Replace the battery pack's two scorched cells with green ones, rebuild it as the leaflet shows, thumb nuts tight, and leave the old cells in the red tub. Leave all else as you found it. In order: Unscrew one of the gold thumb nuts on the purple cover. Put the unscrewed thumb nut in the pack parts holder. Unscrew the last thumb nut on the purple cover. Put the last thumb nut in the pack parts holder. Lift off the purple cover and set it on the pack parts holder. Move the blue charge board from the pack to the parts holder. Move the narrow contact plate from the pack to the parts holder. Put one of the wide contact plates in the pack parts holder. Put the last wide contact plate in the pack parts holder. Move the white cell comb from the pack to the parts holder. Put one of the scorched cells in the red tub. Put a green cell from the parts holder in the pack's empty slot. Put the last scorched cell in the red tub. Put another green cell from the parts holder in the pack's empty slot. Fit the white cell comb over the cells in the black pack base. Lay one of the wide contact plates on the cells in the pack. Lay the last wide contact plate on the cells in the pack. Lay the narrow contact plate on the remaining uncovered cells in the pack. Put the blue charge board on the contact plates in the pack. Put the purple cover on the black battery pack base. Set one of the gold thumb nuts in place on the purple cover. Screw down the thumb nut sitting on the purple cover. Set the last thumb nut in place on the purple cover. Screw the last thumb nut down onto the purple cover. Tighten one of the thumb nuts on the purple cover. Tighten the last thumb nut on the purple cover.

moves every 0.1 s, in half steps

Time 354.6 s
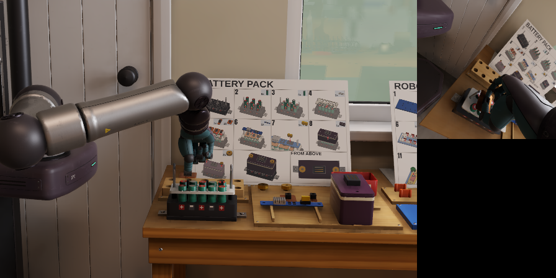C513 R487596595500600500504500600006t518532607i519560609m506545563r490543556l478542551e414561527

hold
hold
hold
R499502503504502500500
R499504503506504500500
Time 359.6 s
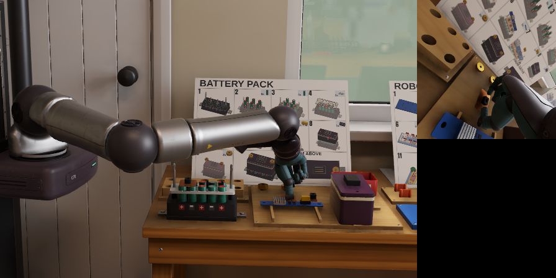C513 R548616621522597499507500600018t516523607i517568608m506544574r490540566l479539559e461569551

Rt500501499i500498499r500500499
Rt501502500i500499500r500501500
R497500499t500502499i500497499r500500499
Rt501504500i501496500r500500501
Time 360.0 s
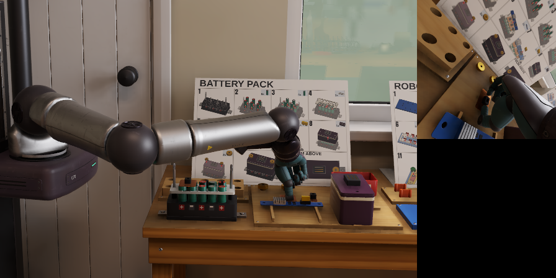C513 R548617621523597498507500600013t517527606i517566607m506544574r490540566l479539559e461569552

Rt500504500i500496500
Rt500504501i500496501
Rt500503500i500496500
Rt500503500i500495500
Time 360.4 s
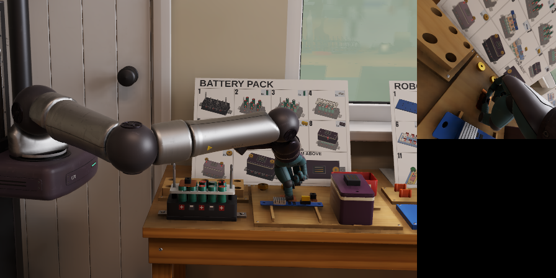C513 R548617621523597498507500600007t517531607i518561608m506544574r490540567l479539559e460569551

Rt500499499i500499499r500500499
Rt501502498i501497498m500500499r500500498l500500499
Rt501505497i501495497m500500497r500500497l500500497
R498494501t501507497i501494497r500500497
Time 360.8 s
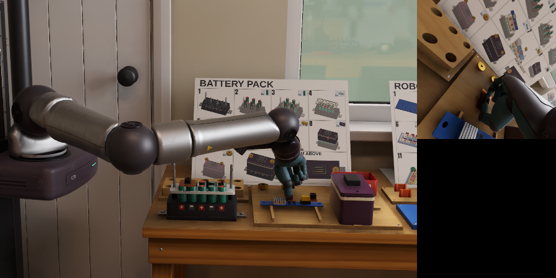C513 R548617621523597498507500600006t518531606i518561607m506544572r490540564l479539557e460569551

R497474499m500500497r500500497l501500497
R490448495t500507498i501491497m500500497r500500497
R468428484500498500500m500500497r500500497l501501498
R444420472m500500497r500500497l500500498e461466464
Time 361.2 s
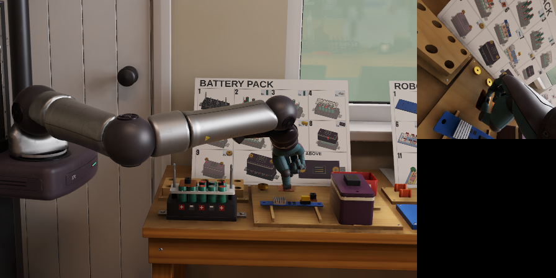C513 R545608619523597499506500600006t518532607i518560608m506544568r490540561l479540555e459565550

R421422459e440472448
R407426452t500507496i502492495m500500497r500501497l500500498
R398428446
R397430447500498500500m500500497
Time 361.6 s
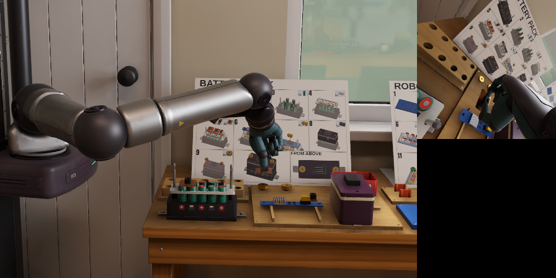C513 R529595611523597499506500600005t518532606i519560608m506544565r491541558l479540552e447560540

R394434446r499501499l500501499e406480450
R391442445e404490455
R386456442501498502500
R386472442m500501499r500501499l500501499
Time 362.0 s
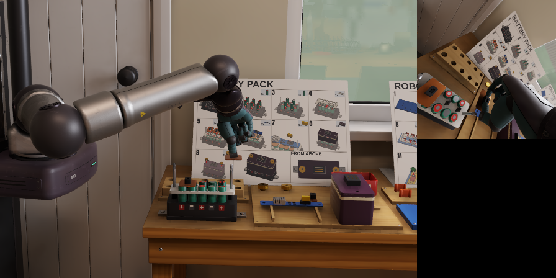C513 R511586601523597499505500600005t518532606i519560608m507544563r490542557l479541552e430557532

R402506451
R426540464
R458558480e453540488
R479554491
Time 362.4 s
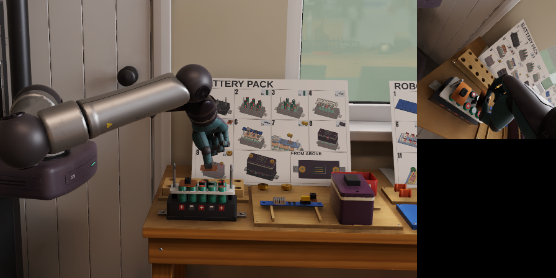C513 R499592595523597499504500600006t518532606i519560608m506545563r490542556l478542551e415561528

R493534498
hold
R498504501
hold
hold
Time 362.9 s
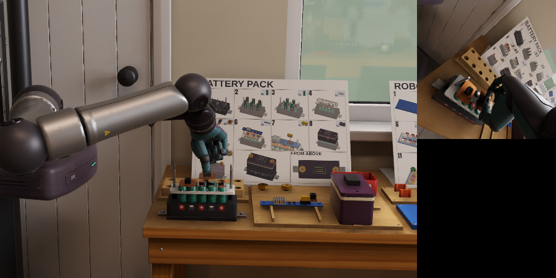C513 R499595595523597499504500600006t518532606i519560608m506545563r490542556l478542551e414564527

R499500503
R499502503504502500500
R499504503504504500500
R498506501
R498506501502502499500
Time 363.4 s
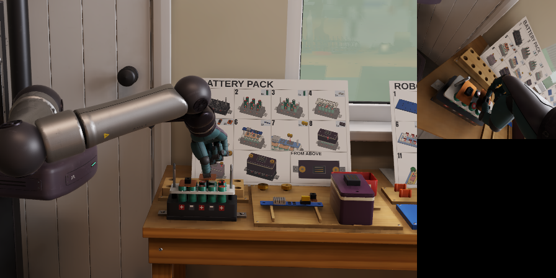C513 R499596595522597501506498600006t518532606i519560608m506545563r490542556l478542551e413565527

R498510501
R498512501
R498514501
R500512500
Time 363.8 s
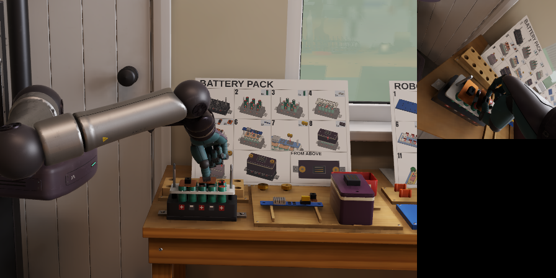C513 R499598595523597501506497600006t518532606i519561608m506545563r490542556l478542551e412566527

R501512502
hold
R498504501
hold
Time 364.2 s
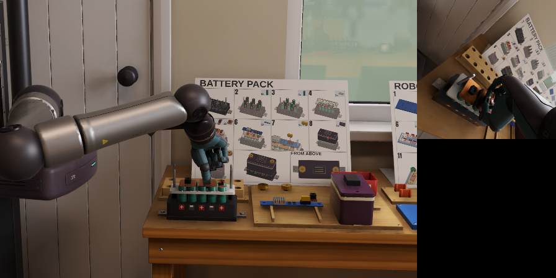C513 R499600595523597501506497600006t518532606i519561608m506545563r490542556l478542551e412566527

R498500501
hold
Rt500504498i501493496r500501500
R498500501t500502499i500498499
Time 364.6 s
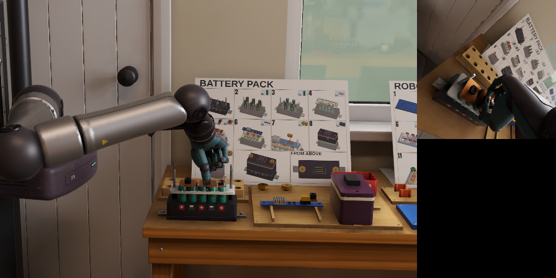C513 R499600595523597501506497600006t518532606i519561608m506545563r490543556l478542551e412567527

Rt500499500i500501500r500499500
Rt500496501i500503500r500499500
R499496503t500494500i500505500e503506501
R499476503t498485500i498516499m500499505r500499504l500499504e504494500
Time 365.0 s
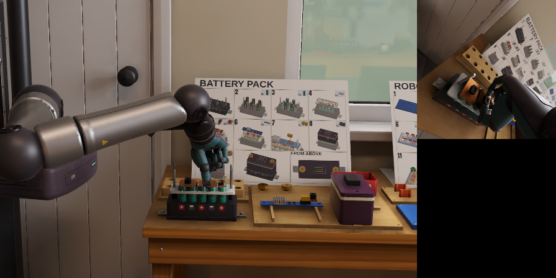C513 R499600595523597501506497600014t518527607i518565608m506545563r490542556l478542551e412567527

R501450504t498489500i498513499m500499506l500499503e511478500
R511426507499500498500m500500506r500499507l501498505e522462502
R526418514m500500506l500500503
R559440527498498494500m500499505r500500504l500500503
